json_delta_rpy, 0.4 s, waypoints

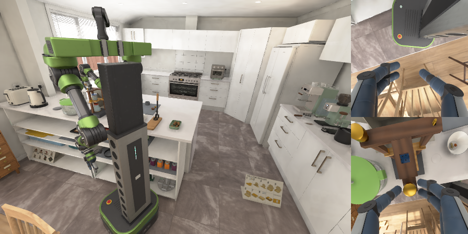R 771 -134 1228, 4 -15 -99, -95 -32 1, 33, tips 0 -25 145, 12 24 147, -12 25 147. L 37 220 840, 0 0 -100, -100 0 0, 40, tips 0 29 145, 12 -28 146, -12 -28 146. Base. Camera -902 491 1675, 55 -71 -44, -78 -62 4

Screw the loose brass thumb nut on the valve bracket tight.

{"right": {"position": {"x": 0.5, "y": -2.6, "z": 3.4}, "rotation": {"roll": 7.3, "pitch": 1.7, "yaw": 1.1}, "thumb": {"thumb_x": 0.0, "thumb_y": -0.9, "thumb_z": -0.1}, "index": {"index_x": 0.0, "index_y": -0.2, "index_z": 0.2}, "middle": {"middle_x": 0.0, "middle_y": 0.4, "middle_z": 0.1}}, "left": {"position": {"x": 0.4, "y": 0.1, "z": -0.2}, "rotation": {"roll": 0.0, "pitch": -0.1, "yaw": 0.0}, "grip": 0.32, "thumb": {"thumb_x": 0.0, "thumb_y": 0.2, "thumb_z": 0.0}, "index": {"index_x": 0.0, "index_y": 0.6, "index_z": 0.1}, "middle": {"middle_x": 0.0, "middle_y": 0.6, "middle_z": 0.1}}, "base": {"forward": 0.1, "left": 0.1, "turn_left": 0.0}}
